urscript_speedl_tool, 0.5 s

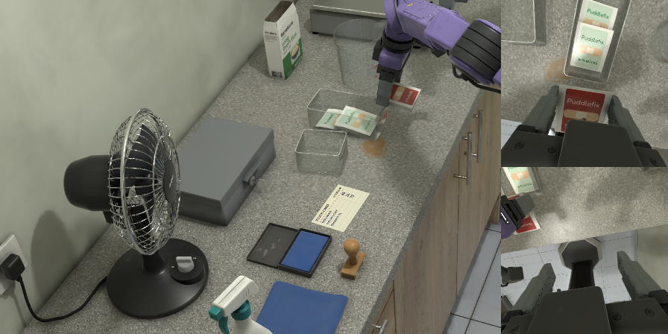R 307 971 1613, 0 100 0, 46 0 89, 94. L 148 1107 1531, -18 98 8, 41 0 91, 72. Camera 1229, -9 64 76, 99 15 0

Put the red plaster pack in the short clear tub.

speedl(in_tool([0.000, 0.000, 0.000, 0.00, 0.00, 0.00]), a=5) # right
rq_move(0) # right
speedl(in_tool([0.089, -0.125, -0.009, 0.05, 0.56, -0.10]), a=5) # left
rq_move(68) # left
